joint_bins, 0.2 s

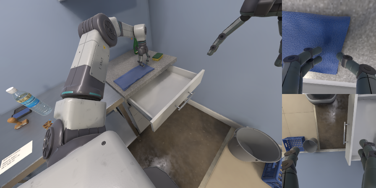R joints 142 2 -94 73 128 -98 -17, 557 97 1151, 0 0 -100, 0 100 0, 126, tips 0 -75 146, 12 74 147, -12 74 147. L joints -38 143 -15 49 -11 73 -34, 640 640 915, -5 0 -100, 100 2 -5, 31, tips 0 25 145, 12 -23 146, -12 -23 147. Torso joints 156. Camera 185 75 1319, 36 59 -72, 73 -66 -18

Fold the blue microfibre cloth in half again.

128 128 128 128 128 128 128 255 128 128 128 128 128 128 128 128 128 124 122 139 127 117 125 132 62 128 128 128 128 128 128 128 128 128 128
